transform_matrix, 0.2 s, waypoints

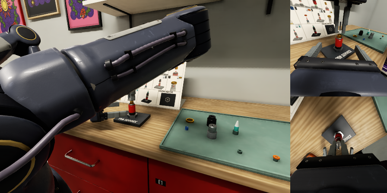R 542 -98 107, 0 0 -100, -60 -80 0, 15. L 502 -61 64, 73 -68 -9, -68 -73 0, 110. Base. Camera 16 -403 288, 87 40 -29, 41 -91 -3
right matrix: 0.796 -0.605 -0.003 0.542 -0.605 -0.796 0.003 -0.098 -0.005 0.000 -1.000 0.107; gripper: 0.015
left matrix: 0.067 -0.683 0.728 0.502 -0.066 -0.731 -0.680 -0.061 0.996 -0.003 -0.094 0.064; gripper: 0.110
base: 0.000 0.000 0.000

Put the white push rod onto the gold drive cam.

right matrix: 0.796 -0.605 -0.004 0.543 -0.605 -0.796 0.004 -0.099 -0.005 -0.001 -1.000 0.105; gripper: 0.012
left matrix: 0.065 -0.683 0.728 0.502 -0.065 -0.731 -0.679 -0.061 0.996 -0.003 -0.092 0.064
